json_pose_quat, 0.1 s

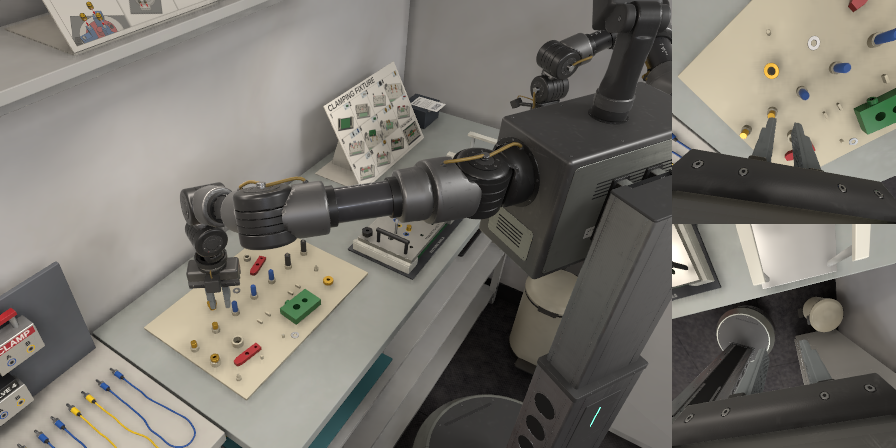R 427 -252 201, 0 0 -100, 50 -87 0, 44. L 356 704 94, 0 -1 -100, -35 -94 1, 23. Base. Camera -552 832 1043, 70 -33 -63, -43 -90 0
{"right": {"position": [0.427, -0.252, 0.201], "rotation": [0.001, 0.966, 0.258, 0.000], "gripper": 0.044}, "left": {"position": [0.356, 0.704, 0.094], "rotation": [0.003, 0.984, -0.176, 0.000], "gripper": 0.023}, "base": [0.000, 0.000, 0.000]}

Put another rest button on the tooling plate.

{"right": {"position": [0.427, -0.252, 0.200]}, "left": {"position": [0.352, 0.726, 0.083], "rotation": [0.000, 0.985, -0.173, 0.000]}}
